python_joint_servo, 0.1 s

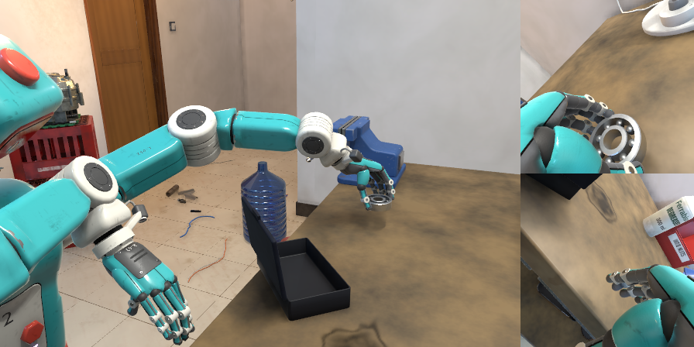R joints 119 8 -82 117 -103 102 -74, 296 51 44, 0 0 -100, 100 0 0, 63, tips 10 -8 81, 14 69 82, 3 70 83, -8 70 80, -19 69 68. L joints -33 120 27 58 99 -41 59, 448 457 51, 38 -13 -92, -52 -85 -10, 41, tips 9 -5 82, 13 -56 83, 3 -57 83, -9 -53 80, -18 -52 72. Torso joints 225. Camera 585 -243 347, -44 84 -33, 89 45 -4
right.servo_j([2.071, 0.148, -1.430, 2.047, -1.798, 1.788, -1.288])
right.gripper.move(0.063)
right.move_thumb(0.010, -0.008, 0.081)
right.move_index(0.014, 0.069, 0.082)
right.move_middle(0.003, 0.070, 0.083)
right.move_ring(-0.008, 0.070, 0.080)
right.move_little(-0.019, 0.069, 0.068)
left.servo_j([-0.581, 2.096, 0.471, 1.005, 1.724, -0.724, 1.024])
left.gripper.move(0.041)
left.move_thumb(0.009, -0.005, 0.082)
left.move_index(0.013, -0.056, 0.083)
left.move_middle(0.003, -0.057, 0.083)
left.move_ring(-0.009, -0.053, 0.080)
left.move_little(-0.018, -0.052, 0.072)
torso.move(0.225)

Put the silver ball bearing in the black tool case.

left.servo_j([-0.547, 2.058, 0.502, 1.036, 1.753, -0.737, 0.907])
left.gripper.move(0.026)
left.move_thumb(0.010, -0.029, 0.078)
left.move_index(0.013, -0.044, 0.082)
left.move_middle(0.003, -0.049, 0.082)
left.move_ring(-0.008, -0.051, 0.080)
